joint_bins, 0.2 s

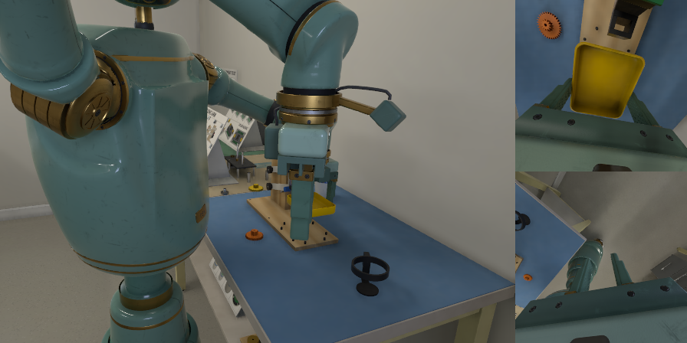R joints -23 137 23 119 143 -73 62, 388 -292 299, 0 0 -100, 0 -100 0, 36. L joints 57 51 -67 119 106 -117 -133, 378 224 111, -1 1 -100, 82 57 0, 93. Torso joints 413. Base. Camera 417 -694 486, -19 93 -30, 98 21 2

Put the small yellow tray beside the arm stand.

128 128 128 128 128 128 128 83 111 129 129 122 107 142 112 197 128 128 128 128
